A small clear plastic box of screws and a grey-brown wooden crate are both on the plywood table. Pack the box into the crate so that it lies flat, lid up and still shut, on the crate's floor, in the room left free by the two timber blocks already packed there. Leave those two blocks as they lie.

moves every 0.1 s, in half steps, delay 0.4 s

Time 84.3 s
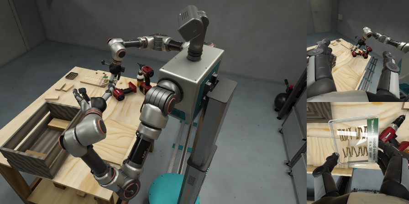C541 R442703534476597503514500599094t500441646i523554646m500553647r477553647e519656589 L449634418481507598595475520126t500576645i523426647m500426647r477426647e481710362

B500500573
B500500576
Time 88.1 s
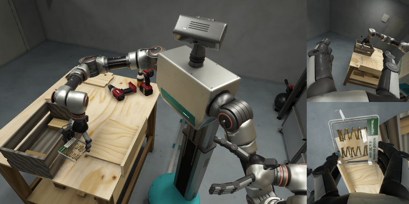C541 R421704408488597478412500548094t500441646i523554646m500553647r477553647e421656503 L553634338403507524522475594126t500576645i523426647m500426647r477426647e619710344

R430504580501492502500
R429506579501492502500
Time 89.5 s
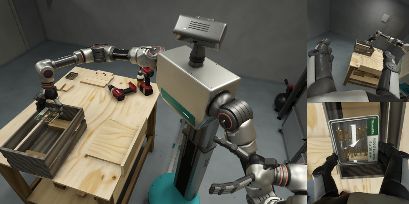C541 R365710470494597477403500525094t500441646i523554646m500553647r477553647e428654541 L553634338403507524522475594126t500576645i523426647m500426647r477426647e619710344

hold
R499502498
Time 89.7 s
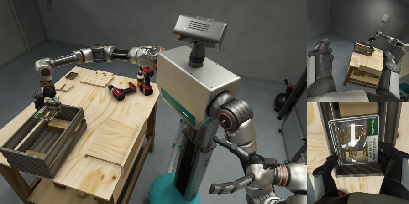C541 R362710474495597476403501523094t500441646i523554646m500553647r477553647e428655541 L553634338403507524522475594126t500576645i523426647m500426647r477426647e619710344

R496520495
R493542490
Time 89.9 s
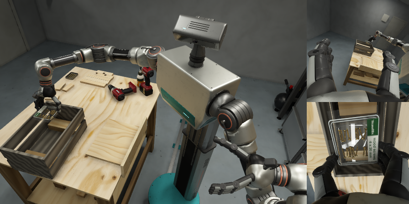C541 R362710474495597476403501523094t500441646i523554646m500553647r477553647e428655541 L553634338403507524522475594126t500576645i523426647m500426647r477426647e619710344

R489564488
R488580484498502501500
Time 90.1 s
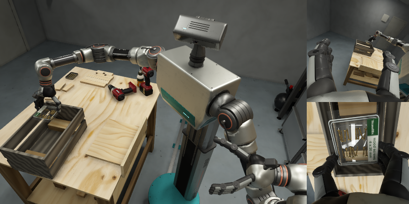C541 R362710474495597477403500523094t500441646i523554646m500553647r477553647e428654541 L553634338403507524522475594126t500576645i523426647m500426647r477426647e619710344

R490590483
R492594483
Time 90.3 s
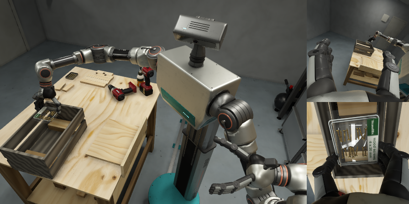C541 R362713473495597477403500523094t500441646i523554646m500553647r477553647e428655541 L553634338403507524522475594126t500576645i523426647m500426647r477426647e619710344

R495594486501500502500
R496590488
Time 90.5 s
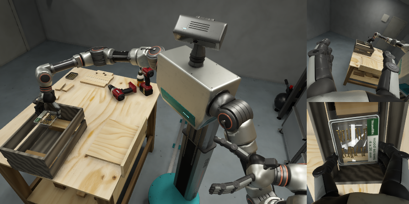C541 R360721472495597477403500523094t500441646i523554646m500553647r477553647e428658538 L553634338403507524522475594126t500576645i523426647m500426647r477426647e619710344

R497584490
R500576493
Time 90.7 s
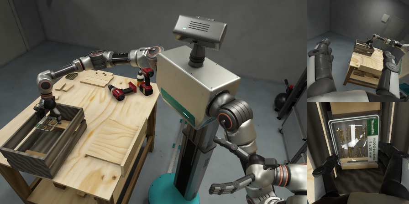C541 R359731470495597476403501523094t500441646i523554646m500553647r477553647e427662535 L553634338403507524522475594126t500576645i523426647m500426647r477426647e619710344

R500566497
R499558498
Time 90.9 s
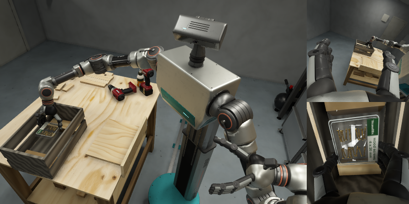C541 R358742468495597477403500523094t500441646i523554646m500553647r477553647e427667531 L553634338403507524522475594126t500576645i523426647m500426647r477426647e619710344

R500550500
R500540500
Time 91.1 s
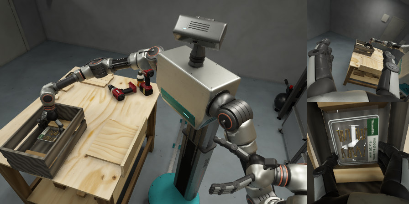C541 R358751467495597477403500523094t500441646i523554646m500553647r477553647e428671526 L553634338403507524522475594126t500576645i523426647m500426647r477426647e619710344

R500530500
R502520499
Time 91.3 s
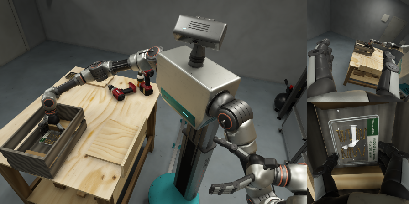C541 R358756467495597477403500523094t500441646i523554646m500553647r477553647e428675523 L553634338403507524522475594126t500576645i523426647m500426647r477426647e619710344

R500510500
hold
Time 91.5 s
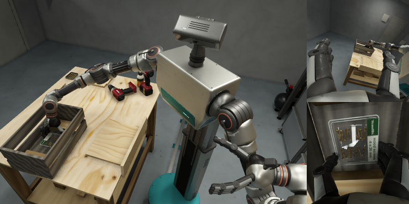C541 R358763467495597477403500523094t500441646i523554646m500553647r477553647e429678520 L553634338403507524522475594126t500576645i523426647m500426647r477426647e619710344

hold
hold
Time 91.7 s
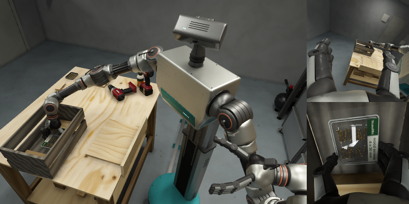C541 R358766467495597477403500523094t500441646i523554646m500553647r477553647e430680518 L553634338403507524522475594126t500576645i523426647m500426647r477426647e619710344

Rt500517501i500489501m500491501r500490500
Rt500506500i500496500m500497500r500497500
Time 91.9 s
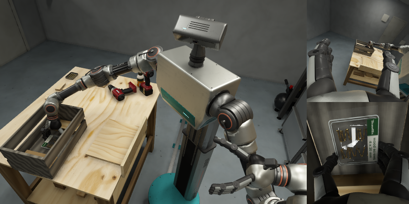C541 R358767467494597477403500523094t500441646i523554646m500553647r477552647e430680517 L553634338403507524522475594126t500576645i523426647m500426647r477426647e619710344

Rt500499500i500501500m500501500r500501500
Rt500499500i500501500m500501500r500501500
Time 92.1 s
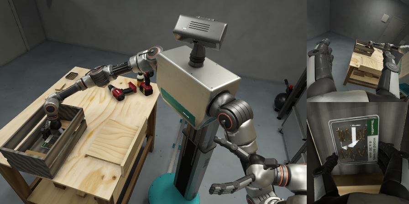C541 R358767467494597477403500523094t500441645i523554646m500553647r477552647e430680517 L553634338403507524522475594126t500576645i523426647m500426647r477426647e619710344

Rt500499500i500502500m500502500r500502500
Rt500499500i500502500m500502500r500503500
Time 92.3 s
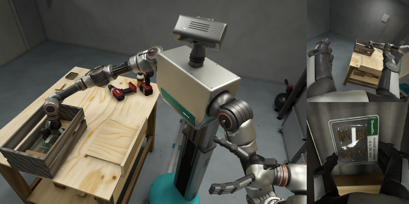C541 R358767467494597477403500523094t500441645i523554646m500553647r477552647e430680517 L553634338403507524522475594126t500576645i523426647m500426647r477426647e619710344

Rt500496500i500506500m500507500r500507500
Rt500491500i500510500m500512500r500512500
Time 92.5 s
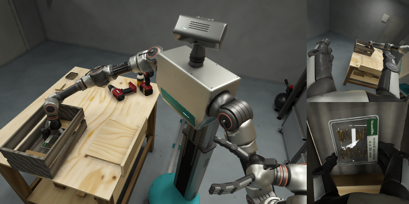C541 R358767467494597477403500523096t500440645i523555646m500553647r477553647e430680517 L553634338403507524522475594126t500576645i523426647m500426647r477426647e619710344

Ri500509500
Rt500496500
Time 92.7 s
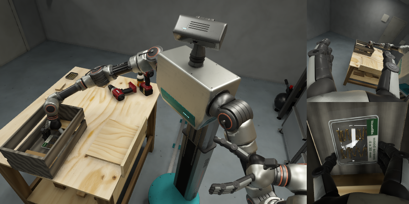C541 R358767467494597477403500523098t500438645i523556646m500554647r477554647e430680517 L553634338403507524522475594126t500576645i523426647m500426647r477426647e619710344

hold
Rt500501500
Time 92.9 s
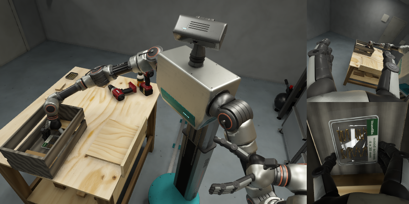C541 R358767467494597477403500523102t500437645i523558647m500557647r477557647e430680517 L553634338403507524522475594126t500576645i523426647m500426647r477426647e619710344

R500498500
R500484500
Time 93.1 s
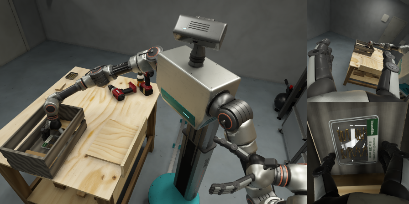C541 R358767467494597477403500523116t500431645i523565647m500565647r477565647e430680517 L553634338403507524522475594126t500576645i523426647m500426647r477426647e619710344

R500466500
R500450503
R501438504497500500500
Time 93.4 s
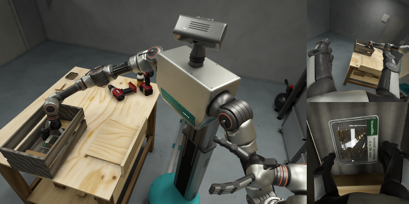C541 R358767467494597477403500523118t500431645i523567646m500567647r477567647e430680517 L553634338403507524522475594126t500576645i523426647m500426647r477426647e619710344

R503424510496500501500
R503410518493500500500t500497500i500503500m500503500r500503500
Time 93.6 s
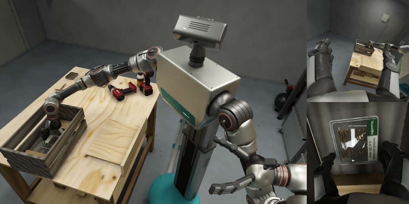C541 R358766467494597477403500523118t500431645i523567646m500567647r477567647e430680518 L553634338403507524522475594126t500576645i523426647m500426647r477426647e619710344

R507402522490500500500t500493500i500506500m500507500r500507500
R508398527488500501500i500506500
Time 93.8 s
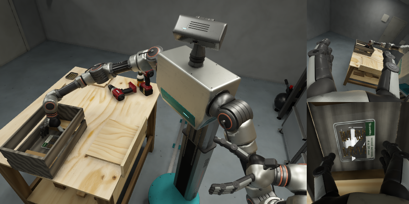C541 R358760467494597477403499523118t500431645i523567646m500567647r477567647e429677522 L553634338403507524522475594126t500576645i523426647m500426647r477426647e619710344

R507400532485500504500
R509404538480498503500r500501500
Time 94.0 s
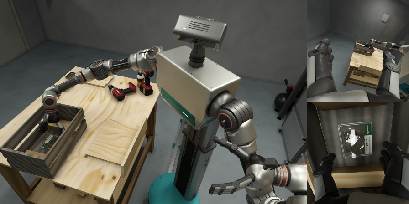C541 R358752468493597475403499524118t500431645i523567646m500567647r477567647e429673527 L553634338403507524522475594126t500576645i523426647m500426647r477426647e619710344

R511406544475498504500
R512410549471500504500
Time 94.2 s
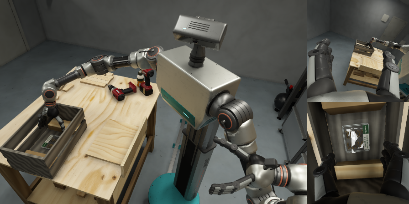C541 R359741470492596472403499524125t500428645i523570646m500570647r477570647e429668534 L553634338403507524522475594126t500576645i523426647m500426647r477426647e619710344

R510422547469500506500
R508434541474500505500
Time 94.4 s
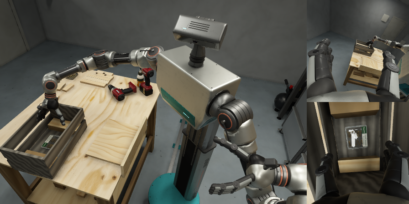C541 R360730474491594467403499524126t500425645i523574646m500574647r477574647e431664542 L553634338403507524522475594126t500576645i523426647m500426647r477426647e619710344

R507452530481500504500
R504470519487500502500
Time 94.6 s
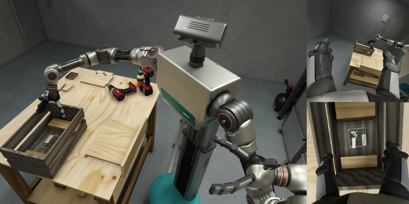C541 R361720478489591459403499523126t500424645i523574646m500574647r477574647e434661551 L553634338403507524522475594126t500576645i523426647m500426647r477426647e619710344

R500486510493500500500
hold
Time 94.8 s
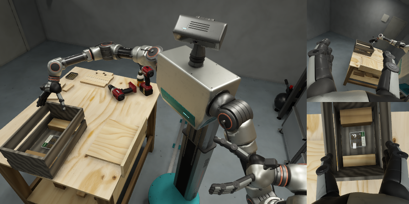C541 R362711483487585449403499524126t500424645i523574646m500574647r477574647e439658559 L553634338403507524522475594126t500576645i523426647m500426647r477426647e619710344

hold
hold
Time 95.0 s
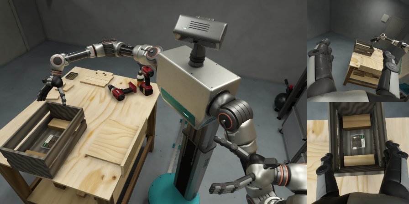C541 R363705487485581443403499524126t500424645i523574646m500574647r477574647e442655564 L553634338403507524522475594126t500576645i523426647m500426647r477426647e619710344

hold
hold
